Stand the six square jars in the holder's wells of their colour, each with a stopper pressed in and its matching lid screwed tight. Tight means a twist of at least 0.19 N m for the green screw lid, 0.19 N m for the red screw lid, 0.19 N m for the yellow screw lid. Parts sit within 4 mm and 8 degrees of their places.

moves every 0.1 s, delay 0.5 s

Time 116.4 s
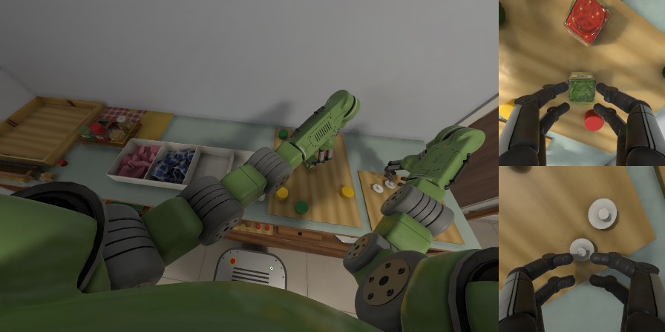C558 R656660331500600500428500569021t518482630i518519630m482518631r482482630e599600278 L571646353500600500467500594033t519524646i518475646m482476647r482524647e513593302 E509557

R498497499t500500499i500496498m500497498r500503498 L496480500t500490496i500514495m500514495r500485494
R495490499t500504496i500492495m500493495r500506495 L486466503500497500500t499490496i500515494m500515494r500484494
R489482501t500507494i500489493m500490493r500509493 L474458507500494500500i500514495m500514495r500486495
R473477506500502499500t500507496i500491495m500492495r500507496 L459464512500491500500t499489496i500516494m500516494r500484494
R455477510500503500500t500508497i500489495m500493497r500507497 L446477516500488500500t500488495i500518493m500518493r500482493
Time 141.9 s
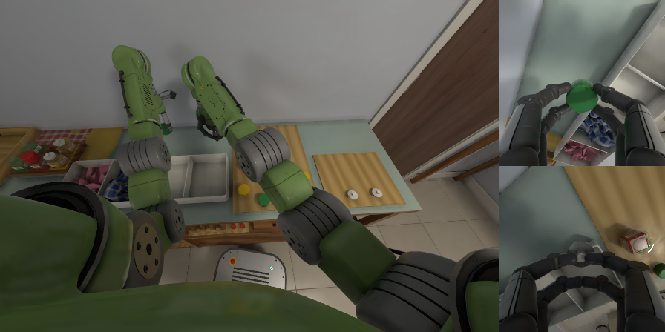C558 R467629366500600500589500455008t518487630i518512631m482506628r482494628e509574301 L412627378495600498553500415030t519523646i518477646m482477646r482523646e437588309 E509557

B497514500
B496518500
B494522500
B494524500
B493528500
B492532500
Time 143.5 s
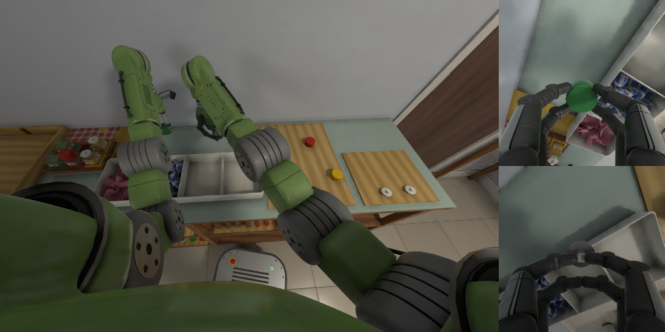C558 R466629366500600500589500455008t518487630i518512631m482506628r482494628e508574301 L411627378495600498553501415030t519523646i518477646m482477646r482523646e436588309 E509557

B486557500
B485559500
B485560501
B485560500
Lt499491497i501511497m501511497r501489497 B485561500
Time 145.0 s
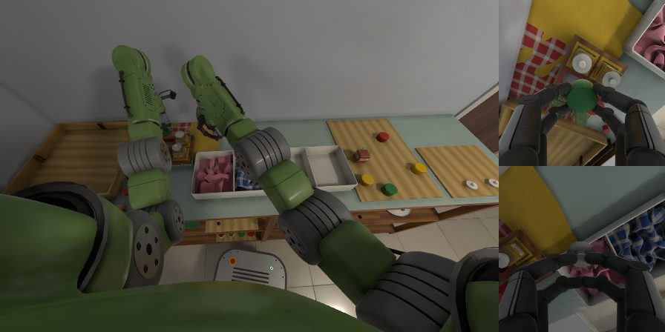C558 R467629366500600500589500455008t518487630i518512631m482506628r482494628e509574301 L412627378495600498553500415030t518523646i518477646m482477646r482523646e437588309 E509557

Li501511497m501512497r501489497 B488551500
Li501512496m501512496r501489497 B488548500
Li501512496m501512496r501490497 B488546500
Li501512496m501512496r501490497 B489544500
Li501511497m501512497r501489497 B490541500
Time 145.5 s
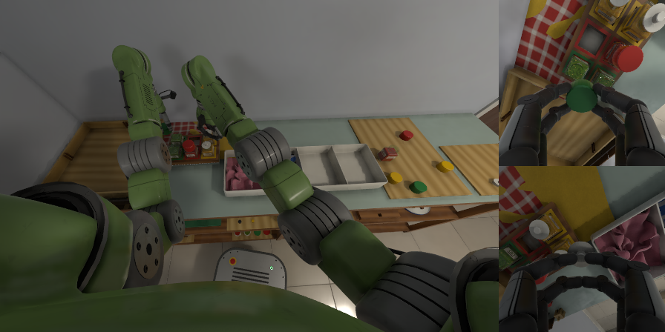C558 R467629366500600500589500455008t518487630i518512631m482506628r482494628e509574301 L412627378495600498553500415030t518523646i518477646m482477646r482523646e437588309 E509557

Li501511497m501511497r501489497 B491538501
R502499498 Li501511497m501512497r501489497 B492535501
Li501511497m501512497r501490497 B493532500
Li501511496m501512496r501490497 B493528500
Li501511496m501512496r501490497 B493525500
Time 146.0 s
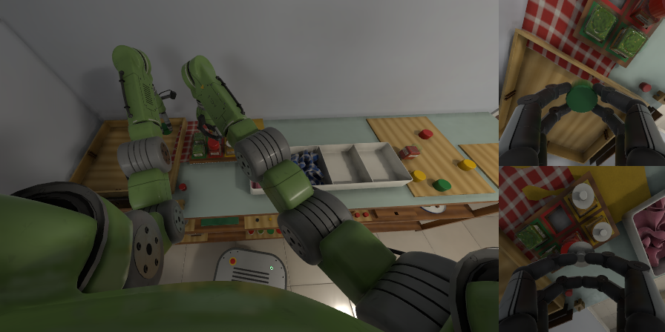C558 R467629366500600501589500455008t518487630i518512631m482506628r482494628e510574301 L412627378495600498553500415030t518523646i518477646m482477646r482523646e438588309 E509557

Li501511496m501512496r501490497 B494522500
Li501511497m501512497r501489497 B496518500
Li501511497m501512497r501489497 B497514500
Li501511497m501512497r501489497 B497510500
Li501511497m501512496r501490497 B498507500
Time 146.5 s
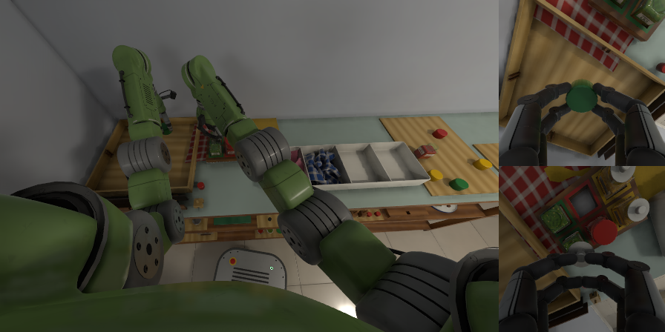C558 R467629366500600500589500455008t518487630i518512631m482506628r482494628e510574301 L412627378495600498553500415030t518523646i518477645m482477646r482523646e438588309 E509557

Li501511497m501512496r501490497
Li501511497m501512496r501490497
Li501511497m501512497r501490497
Li501511497m501512497r501490497
Li501511497m501512497r502490497
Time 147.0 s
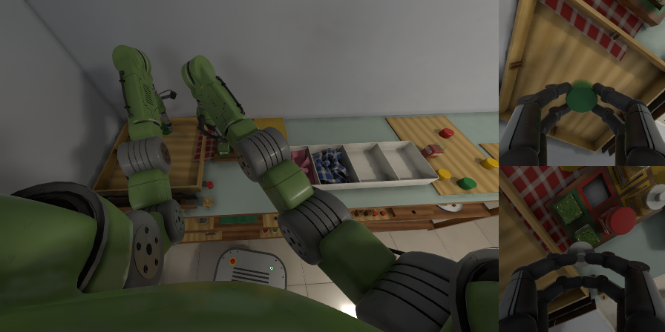C558 R467629366500600500589500455008t518487630i518512631m482506628r482494628e510574301 L412627378495600498553500415030t518523646i518477646m482477646r482523646e438588309 E509557

Ri500486491m500493496 Li501511497m502512496r502490497
Li502511497m502512496r502490497
Li502511497m502512496r502490497
Li502511497m502512497r502490497
Li502511497m502512497r502490497
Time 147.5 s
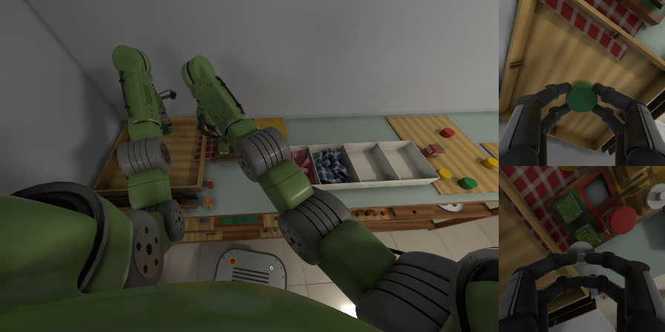C558 R467629366500600500589500455008t518487630i518512631m482506628r482494628e509574301 L412627378495600498553501415030t518523646i518477646m482477646r482523646e437588309 E509557

Li502511497m502512497r502490497
R502500498500505500500 Li502511497m502512496r502490497
R502501499500511500500 Li502511497m502512496r502490497
R503503500500522500500 Li502511497m502512496r502490497
R504506501500533500500 Li502511497m502512497r502490497
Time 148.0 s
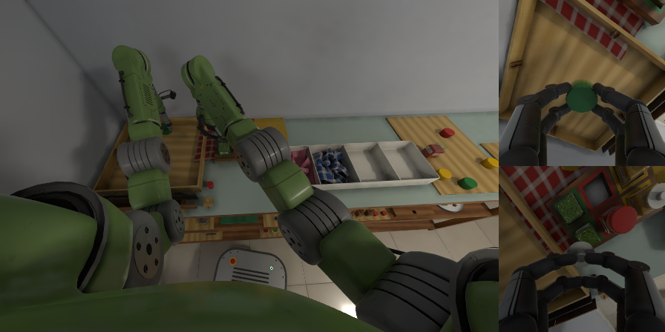C558 R467629366500600500589500455008t518487630i518511631m482506628r482494628e509574301 L412627378495600498553501415030t518523646i518477646m482477646r482523646e437588309 E509557

R505512502500539500500 Li502511497m502512497r502490497
R505517502500539501500 Li502511497m502512497r502490497
R504518500501529501500 Li502511497m502512497r502490497
R503516499501515500500 Li502511497m502512496r502490497
R502510498500506500500 Li502511497m502512496r502490497
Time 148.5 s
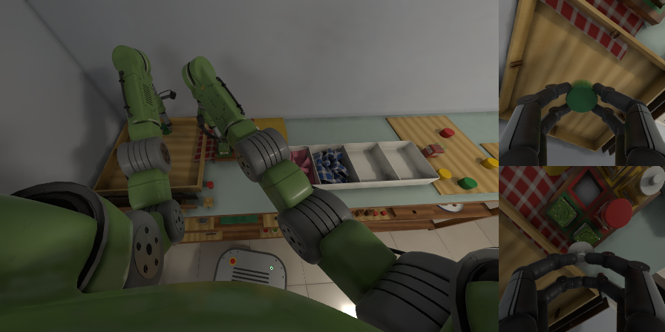C558 R467630367501600500570500429008t518487630i518511631m482506628r482494628e509576302 L412627378495600498553501415030t518523646i518477646m482477646r482523646e437588309 E509557

R501502498 Li502511497m502512496r502490497
Li502511497m502512497r502490497
Li502511497m502512497r502490497
Li502511497m502512497r502490497
R502503497 Li502511497m502512497r502490497
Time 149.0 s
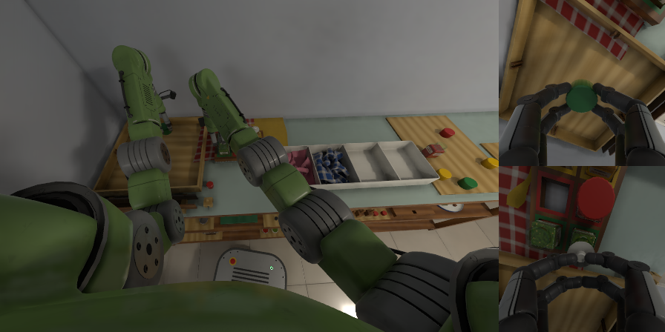C558 R468639368500600500533500406008t518487630i518511631m482506628r482494628e510582303 L412627378495600498553501415030t518523646i518477646m482477646r482523646e437588309 E509557

R502507496 Li502511497m502512496r502490497
R501509497 Li502511497m502512496r502490497
R501510498 Li502511497m502512496r502490497
R502510498 Li502511497m502512497r502490497
R502510498 Li502511497m502512497r502490497
R501507498 Li502511497m502512497r502490497
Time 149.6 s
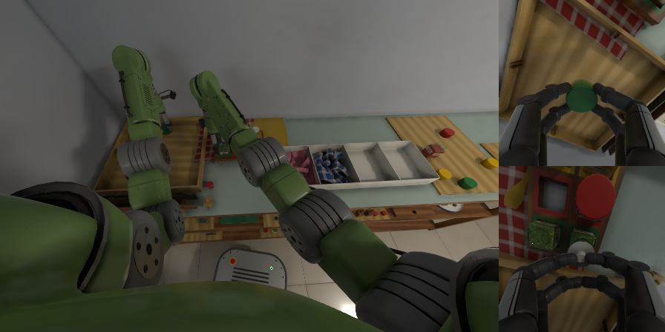C558 R469641368500600500533500406008t518487630i518511631m482506628r482494628e510584303 L412627378495600498553500415030t518523646i518477646m482477646r482523646e437588309 E509557

R502506497t500506498i500488494m500494497r500506497 Li502511497m502512496r502490497
R502504498t500502499i500495498m500497499r500503499 Li502511497m502512496r502490497
R502502498t500500501i500500501m500501500r500499500 Li502511497m502512496r502490497
R502499498t500499500i500501501 Li502511497m502512497r502490497
R502496498t500498501i500502501m500502500r500498500 Li502511497m502512497r502490497
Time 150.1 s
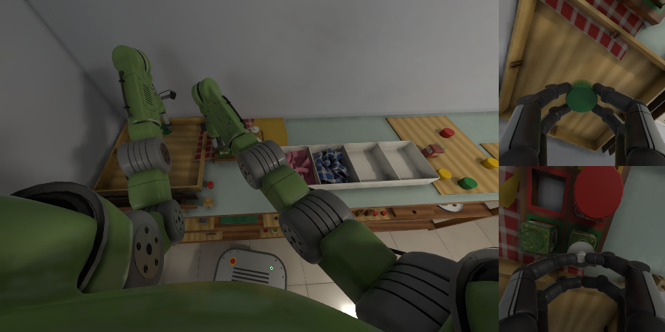C558 R468645368500600500533500406008t518487630i518512630m482506628r482494628e510586303 L412627378495600498553501415030t518523646i518477646m482477646r482523646e437588309 E509557

R504490496500500500500t500497500i500502500m500502500r500498500 L509498497i502511497m502512497r502490497
R509483495t500495500i500504500m500505500r500495500 L519499495i502511497m502512496r502490497
R525479491i500505500m500509501r500492501 L535499493500501500500i502511497m502512496r502490497
R543479485t500498500m500508502r500492502 L551499491i502511497m502512496r502490497
R555484481i500502500m500506502r500494502 L561500490500501500500t500490496i502512497m502513496r502489497
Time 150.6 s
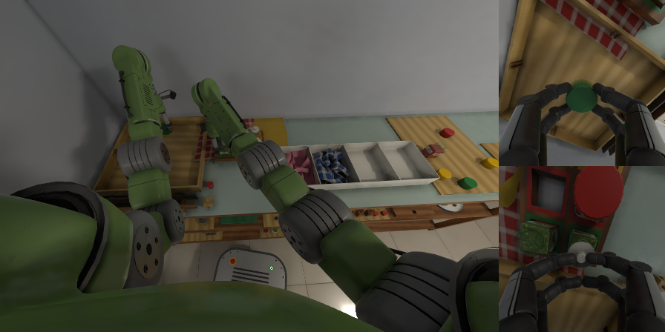C558 R468645368500600500533500406012t518486630i518514631m482507628r482492628e510585302 L412627378495600498553500415030t518523646i518477646m482477646r482523646e437588309 E509557

R560489480 L564500490500501500500t500489496i502514496m502515496r502487496
R560492481m500502501r500498501 L563500490t499487495i502516495m502517495r502485495
R560493481 L562501490499501500500i502517494m502518494r502484495
R559496481 L561503491t499489496i502515495m502515495r502486496
R556498482 L558504491500502499500t499492497i502511497m502511496r502490497
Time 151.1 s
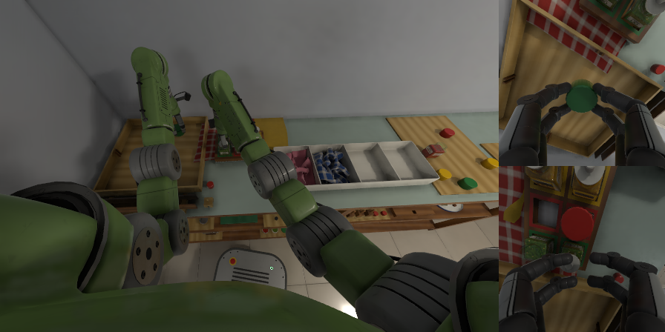C558 R484635363499600501533501406021t518481630i518518631m482516630r482484630e520594296 L432628375495600498551501414030t518523646i518477646m482477646r482523646e447591304 E509557

R543503486 L545507492i502511497m502512496r502490497
R527507491 L527510495t499490497i502513497m502514496r502488497
R513507495 L511508498i502512497m502513496r502489497
R504503498 L502503499t500491497i502511497m502512497r502490498
Li502511497m502512497r502490497
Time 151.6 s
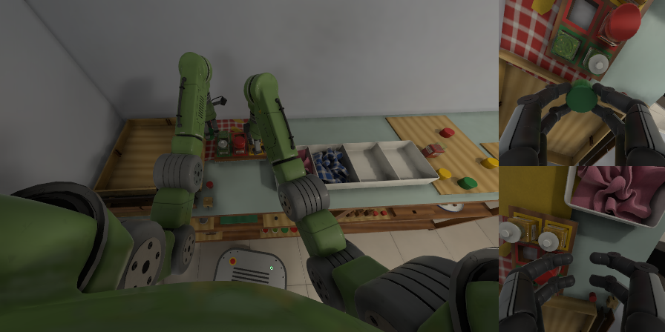C558 R515632354499600501533502406021t518481630i518518631m482518630r482482630e537597284 L465629371494600498549501413030t518523646i518477646m482477646r482522646e461593300 E509557

Li502511497m502512497r502490497
Lt499491497i502511497m502512497r502490497
Li502511496m502512496r502490497
L501499499i502511496m502512496r502490497
R500500500 L502499499i502511496m502512496r502490497
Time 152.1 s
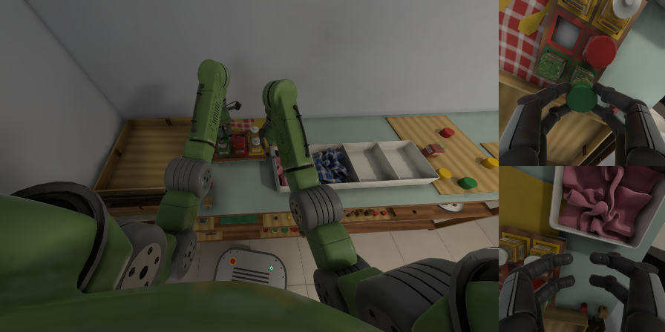C558 R523635351500600500533500406021t518481630i518518631m482518630r482482630e541598281 L473632370495600498549501413030t519523646i518477646m482477646r482523646e464596299 E509557

Li502511497m502511496r502490497
R500499499 Li502511497m502511496r502490497
R500499498 Li502511497m502512496r502490497
Li502511497m502512497r502490497
L500501499i502511497m502512497r502490497
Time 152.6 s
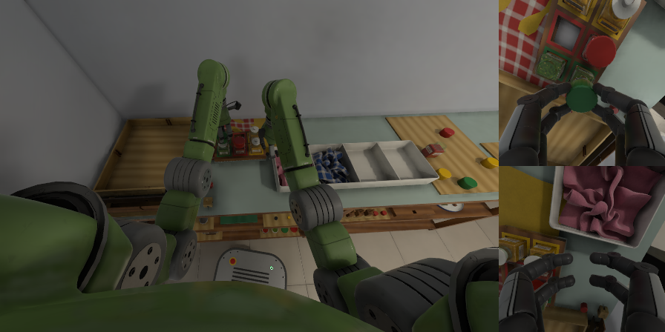C558 R522635352500600500533500406021t518481630i518518631m482518630r482482630e540598281 L473632370495600498549501413030t519523646i518477645m482477646r482523646e464596299 E509557

L498507499i502511497m502512497r502490497
L497512499i502511497m502512496r502490497e499507501
L498515499i502511497m502512496r502490497e499507499
L500513499i502511497m502512496r502490497
L500510498i502511497m502512497r502490497
L500507498500506500500i502511497m502512497r502490497
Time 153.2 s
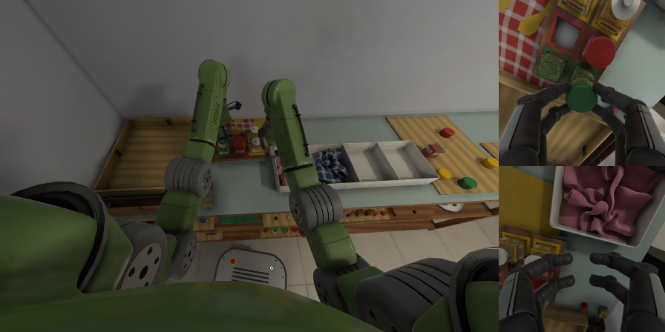C558 R522635352500600500533500406021t518481630i518518631m482518630r482482630e540598281 L473633370495600498549501413030t519523646i518477646m482477646r482523646e463597299 E509557

L500503498500521500500i502511497m502512497r502490497
L501500498500536500500i502511497m502512496r502490497
L501500498500548500500t499490497i502513496m502514495r502488496
L500501498500555500500t499489497i502515496m502516495r502486496
L500500497500557500500t499487496i502517495m502518494r502484495
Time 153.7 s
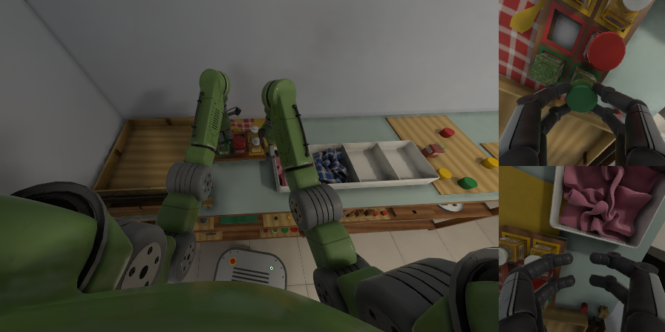C558 R522635351500600500533500406021t518481630i518518631m482518630r482482630e540598281 L472640370495600498548500412030t519523646i518477646m482477646r482523646e463601298 E509557

L500500497500557500500i502517495m502518494r502484495
L500501498500557501500i502517495m502518494r502484495
L500501498500557501500i502517495m502518494r502484495
L499501498500557500500i502517495m502518494r502484495
Re500499501 L499501498500557500500i502517495m502518494r502484495e497502500
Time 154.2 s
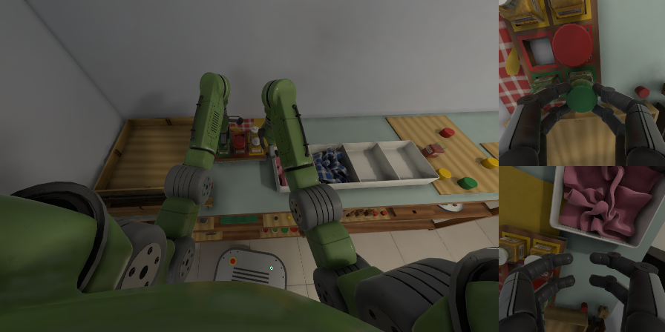C558 R522635352500600500533500406021t518481630i518518631m482518630r482482630e540598281 L472640370496600502470501405030t518522646i518477645m482477646r482522646e463599295 E509557

L499501498500557501500i502517495m502518494r502484495
L499501499500557501500t499488496i502517495m502518494r502485495
L499501499499557500500i502517495m502518494r502485495
L499501499499557500500i502517494m502518494r502485495
L499501499500557500500i502517494m502518494r502484495
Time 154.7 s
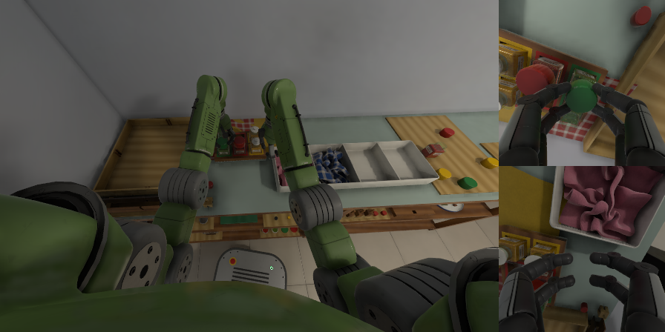C558 R522635352500600500533500406021t518481630i518518631m482518630r482482630e540598281 L472640370500600506402501481029t518522646i518477646m482477646r482522646e461597292 E509557

L499501499500557500500i502517494m502518494r502484495
L499501499500557500500i502517495m502518494r502484495
L500501499500557500500i502517495m502518494r502484495
L500501499500556500500i502517495m502518494r502484495
L500501500500557500500i502517495m502518494r502484495
